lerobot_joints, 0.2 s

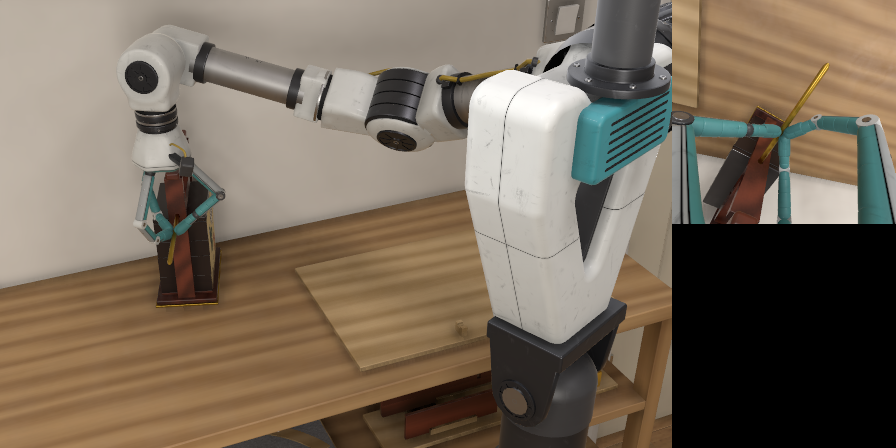R joints 64 1 -44 53 -140 104 164, 645 47 146, 1 -1 -100, 63 77 0, 2, tips 0 -11 167, 5 4 167, -5 3 168. Torso joints 500. Base. Camera -393 725 878, 61 -61 -50, -71 -70 -1
{"j1.pos": 63.5, "j2.pos": 0.9, "j3.pos": -44.4, "j4.pos": 53.3, "j5.pos": -140.4, "j6.pos": 103.9, "j7.pos": 163.8, "grip.pos": 1, "thumb_x.pos": 0.0, "thumb_y.pos": -10.8, "thumb_z.pos": 166.7, "index_x.pos": 4.9, "index_y.pos": 3.6, "index_z.pos": 167.5, "middle_x.pos": -4.8, "middle_y.pos": 3.4, "middle_z.pos": 167.7, "t1.pos": 500.0, "forward.pos": 0.0, "left.pos": 0.0, "turn_left.pos": 0.0}

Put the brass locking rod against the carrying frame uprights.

{"j1.pos": 64.0, "j2.pos": 0.9, "j3.pos": -44.2, "j4.pos": 52.2, "j5.pos": -140.4, "j6.pos": 103.5, "j7.pos": 163.0, "grip.pos": 0, "thumb_x.pos": 0.0, "thumb_y.pos": -7.6, "thumb_z.pos": 165.4, "index_x.pos": 0.6, "index_y.pos": 0.5, "index_z.pos": 164.6, "middle_x.pos": -0.3, "middle_y.pos": 0.3, "middle_z.pos": 164.7, "t1.pos": 500.0, "forward.pos": 0.0, "left.pos": 0.0, "turn_left.pos": 0.0}
